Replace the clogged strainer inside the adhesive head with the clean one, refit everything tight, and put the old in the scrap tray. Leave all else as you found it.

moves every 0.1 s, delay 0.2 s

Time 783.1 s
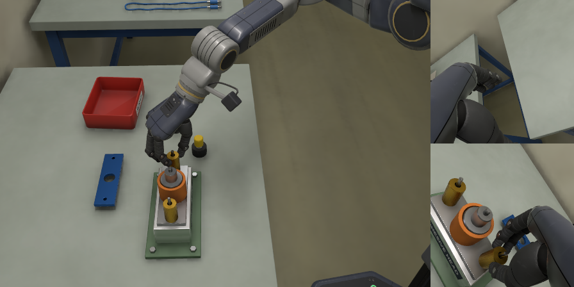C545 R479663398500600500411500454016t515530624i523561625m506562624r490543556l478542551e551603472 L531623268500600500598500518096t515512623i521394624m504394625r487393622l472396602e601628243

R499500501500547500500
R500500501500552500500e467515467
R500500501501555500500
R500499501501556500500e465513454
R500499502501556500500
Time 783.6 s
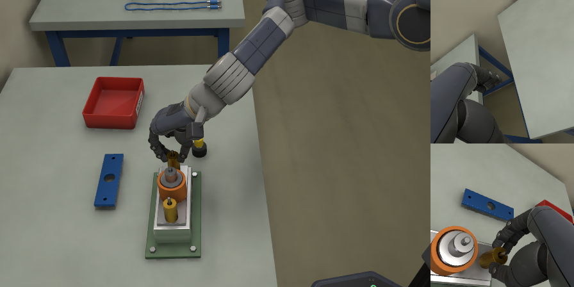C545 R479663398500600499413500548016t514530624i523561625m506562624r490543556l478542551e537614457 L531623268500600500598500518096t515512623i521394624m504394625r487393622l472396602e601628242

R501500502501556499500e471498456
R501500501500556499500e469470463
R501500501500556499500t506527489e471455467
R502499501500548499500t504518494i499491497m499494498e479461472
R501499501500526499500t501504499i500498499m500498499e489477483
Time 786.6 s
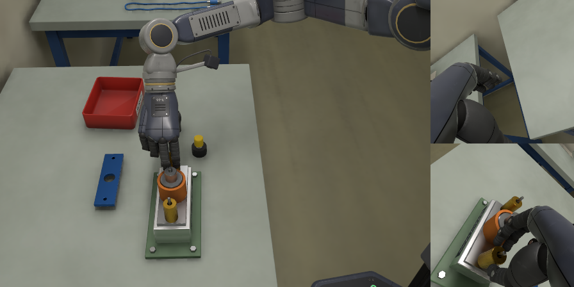C545 R479663398500600500513500401025t515526624i524567625m506566624r490540566l479539559e541609463 L531623269500600500598500518096t515512623i521394624m504394625r487393622l472396602e601628243

R501499499501454500500t500505500i500496500m500502501
R501498499501476500500t499500500i500495500e483488476
Ri500495500
R501499500502500501500t499501499i500497500
Rt501513497i499497499m500495499r500500499
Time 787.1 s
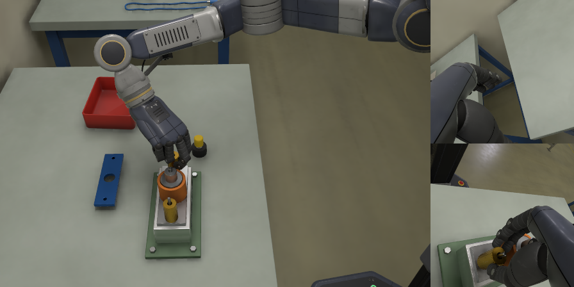C545 R479663398500600499577499436022t515527625i524562626m506566625r490540566l479539559e525604444 L531624268500600500598500518096t515512623i521394624m504394625r487393622l472396602e601628243

Rt502524493i498492497m500490497r500500497l500500498
Rt503532488i498487495m500486494
R501499500500509500500i498486494r500500497l501500497
R501499499500530500500i497485494r500500497
R501499499500548500500t504527490i497486495m499490496l501501498
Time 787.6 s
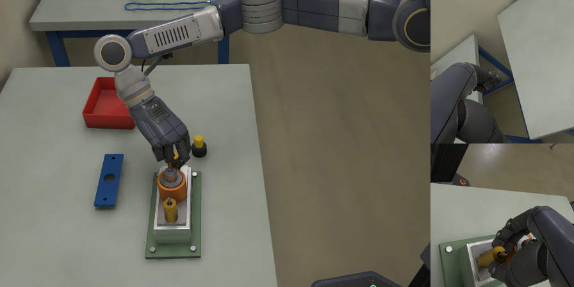C545 R479663398500600500573500431016t515531624i525562625m507562624r490540563l479539557e525604445 L531624268500600500598500518096t515512623i521394624m504394625r487393622l472396602e601628243

R501499500500554501500t503522492i497489496m499493497r500500497l500500498e538512542
R501500500500554501500t503523492r500500497l500500498
R500500499500553500500m499493497l500500498e535502531
R500499499499550500500t504524492i498487496m500492497r500501497l500501498
R500499499499544501500t504527490i498486495m500491497l500501498e521490518
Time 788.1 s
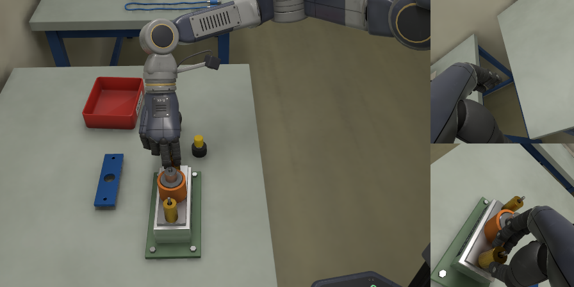C545 R479663398500600501483501401016t515531624i524562625m506562624r491540559l479540554e544609466 L532623269500600500598500518096t515512623i521394624m504394625r487393622l472396602e601629243

R500500499500538501500t504529488i498485494m500490496
R500500500500536500500r499501499l500501499
R500500500499535500500l500501499e502495502
R500500500500535500500t505529489r499501499
R500500500500535500500
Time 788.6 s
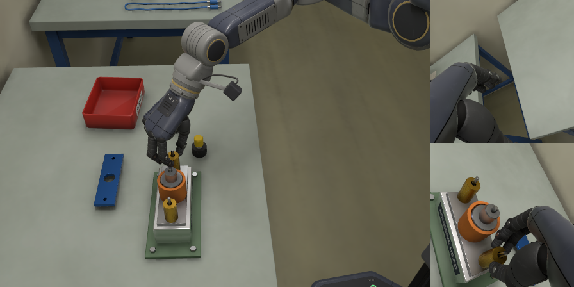C545 R479663398500600500420500439016t515531624i525561625m506561624r490541557l478541552e551603473 L531623269500600500598500518096t515512623i521394624m504394625r487393622l472396602e601628243

R499500500501539500500
R499500500501544500500t506529488r500502499
R499500500501548500500e472517474
R499500501501552500500
R499499501501555500500e463513458
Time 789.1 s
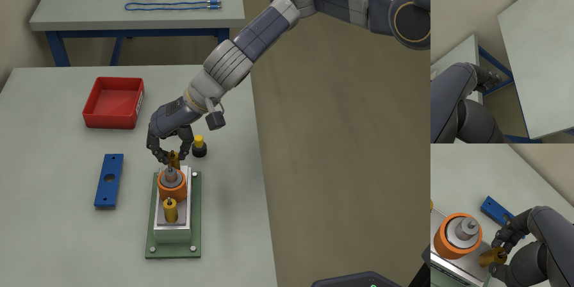C545 R479663398500600499401501513016t515531624i525561625m506562624r490543556l478542551e544611465 L532623269500600500598500518096t515512623i521394624m504394625r487393622l472396602e601628243

R499499501501556500500
R499500501501556500500e470511452
R500500501501556499500e470493456
R501500501501556499500e469467463
R501500501501556499500e472455467
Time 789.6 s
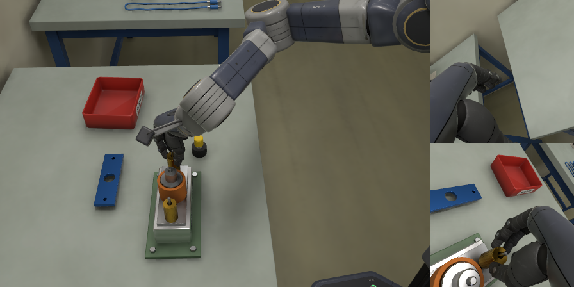C545 R479663398500600498453501588015t514531624i525561625m506562624r490543556l478542551e530617446 L532623268500600500598500518096t515512623i521394624m504394625r487393622l472396602e601628242

R500499501501545499500t504517495i498492498m500494498e481464473
R500499501501521499500t500501500i500499500m500499500e492479487
R500499502500493500500t500498500i500501500m500501500e496477499
R500499502500467500500t500497500i500502500m500502500e501468512
R500499502500451499500t500497500i500503500m500503500
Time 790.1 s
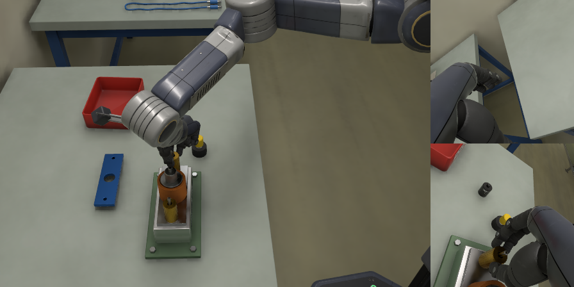C545 R479663398499600500515500599018t514529625i525562625m506563625r490543556l478542551e519597433 L531624268500600500598500518096t515512623i521394624m504394625r487393622l472396602e601629242

R501499502500446499500t500498500i500503500m500503500e512476528
R501499501500445499500t500498500m500501500e517483534
R501499501501445500500
R501499501500445500500e527487538
R501499500500445500500
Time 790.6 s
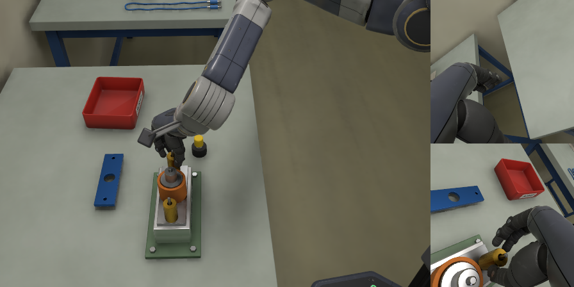C545 R479663398500600500424500565025t515525625i525565625m506566625r490543556l478542551e526585450 L531623268500600500598500518096t515512623i521394624m504394625r487393622l472396602e602628243

R500499500500448500500i499501500r500498504l500498504e531485533
R500499500499452500500t500501500m500501500l500499503
R501499500499456500500i499501500r500498507l501498506e520480514
R500499501499464501500e513487508
R498498501499472501500l500500503e508495505
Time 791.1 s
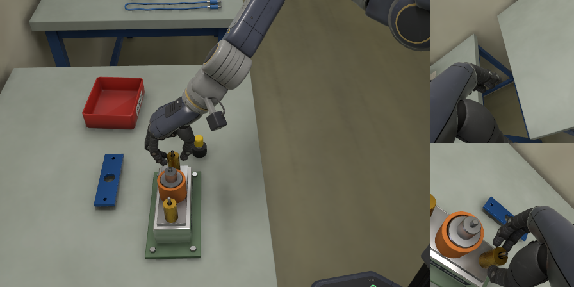C545 R479663398501600500402501482026t515525625i524566625m506566625r490541559l478540554e539579464 L531623269500600500598500518096t515512623i521394624m504394625r487393622l472396602e601628243

R499499501499476500500r500500502l500500502e505502504
R499499501500478500500r500500502l500500502
R500499500500476501500r500500502e507533511
R501499500500473500500e511556514
R501499500500471500500r500499501e509562507
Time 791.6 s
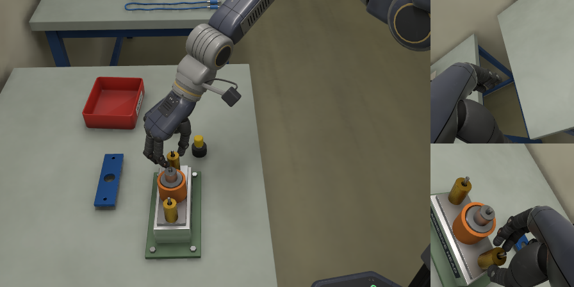C545 R479663398500600500427500432026t515526625i524566625m506567625r490541565l478539559e545581469 L531623268500600500598500518096t515512623i521394624m504394625r487393622l472396602e601628243

R501499499500470500500e503557497
R501499500500464500500e492550485
R501500500500454500500
R502501500500447500500i500501501
R501500499501444501500
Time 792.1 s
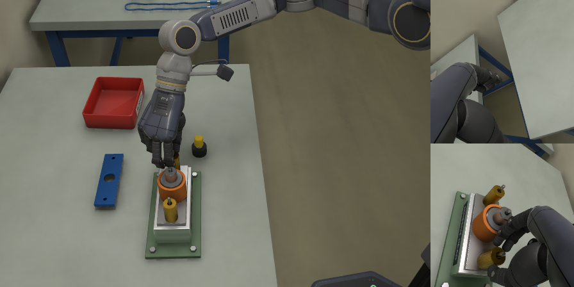C545 R479663398500600500486500401026t515526625i524566625m506567625r490540566l478539559e544608466 L531623269500600500598500518096t515512623i521394624m504394625r487393622l472396602e601629243

R502500499501444500500t500506500i500495500m500497501e457488456
R503500498501444500500i500493499m501502501
R501499499501458501500t500506500i500493500
R501498499502481500500t500503499i500499500m500499500
Rt501514495i499495498m500494498r500500499l501500499
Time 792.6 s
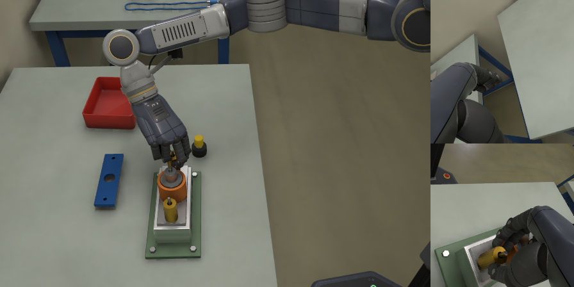C545 R479663398500600498571499429021t515528625i524563625m506565625r490540566l478539559e527606448 L531624268500600500598500518096t515512623i521394624m504394625r487393622l472396602e601629243

R501499501501500501500t502525491i498491496m499489496r500500497l501500497
Rt503531488i498487495m499488495
R501498499t503529489r500500497
Rr500500497l500500498
R501498499501513500500l501500498e505499509
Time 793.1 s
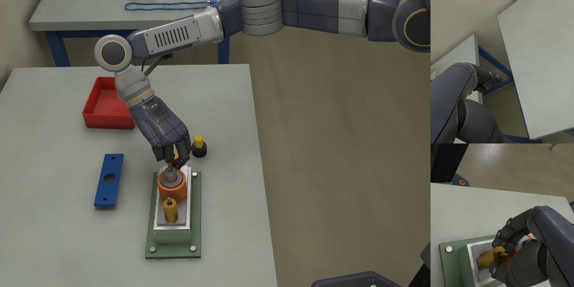C545 R479663398500600499576499435016t515531624i524562625m506562624r490540563l479539557e525605444 L531623269500600500598500518096t515512623i521394624m504394625r487393622l472396602e601629242

R501499499501535500500r500500497l501501498
R501499499501550501500r500501497l500501498e532511541
R501499500500555501500
R500500500500555501500i497488496r500501497l500500498e538507536
R500500499500552500500
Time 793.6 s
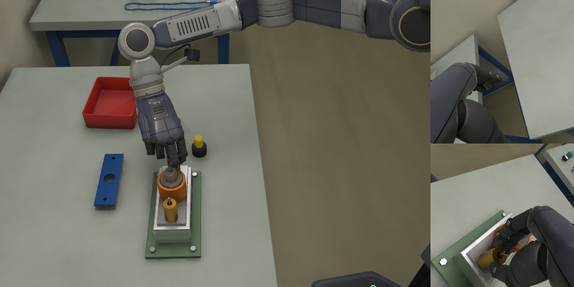C545 R479663398500600500520500402016t514531624i525561625m506562624r490540559l479540553e537609460 L532623269500600500598500518096t515512623i521394624m504394625r487393622l472396602e601629243

R500499499500548500500t505528489r500501498l500501498e528492524
R500499499500543501500
R500499499500538501500
R499499499499535500500r499502499e506492506
R499499500500535500500
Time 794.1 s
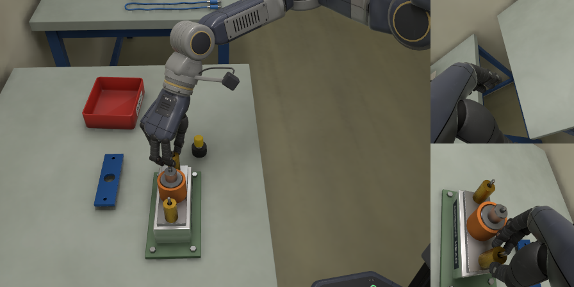C545 R479663398500600500437500422016t514531624i524562625m505561624r490541556l478541551e551604472 L531623269500600500598500518096t515512623i521394624m504394625r487393622l472396602e601629243

R500499500501535500500
R499500500501535500500
R499499500500540500500
R499499500501545501500
R499499500501549501500
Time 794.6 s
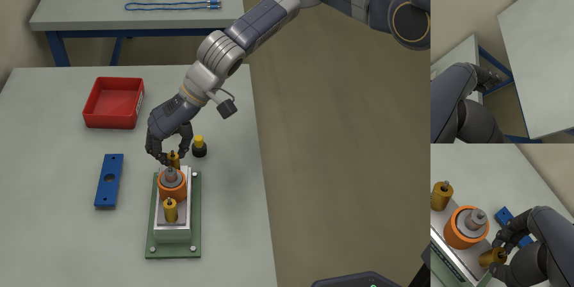C545 R479663398501600499402501481016t514531624i524562625m505561624r490543556l478541551e549607470 L531623269500600500598500518096t515512623i521394624m504394625r487393622l472396602e601628243

R499499501501553500500e465515463
R499499501501555500500
R499499501502556500500e465511452
R499499501501556499500e469507452
R500500502501556499500e470489458
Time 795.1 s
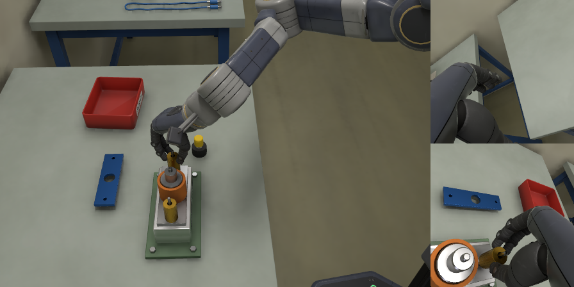C545 R479663398499600499431501572016t513531624i524561625m505561624r490543556l478541551e532616450 L531623268500600500598500518096t515512623i521394624m504394625r487393622l472396602e601628243

R501500502501556499500e469463464
R501499502501556499500t506527490e473454467
R501498501501541499500t503513496i499494498m500495498e483467475
Rt499500500i499500500m500500501e493482489
R500498501500487500500t499498500i500501500m500501500e498475503
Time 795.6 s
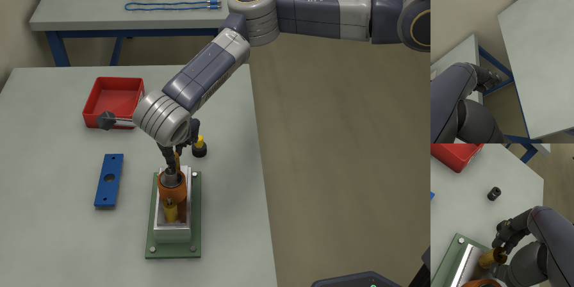C545 R479663398499600500516501599016t513531624i524561625m505562624r490543556l478541551e520604434 L531624268500600500598500518096t515512623i521394624m504394625r487393622l472396602e601628243

R500499502500462500500t500497500i500502500m500502500e502468514
R501499502500449499500t500496500i500503500m500503499e507472524
R501499502501446499500
R501499501500445500500
R500499501500445500500i500501500m500499500r500499501l500500501
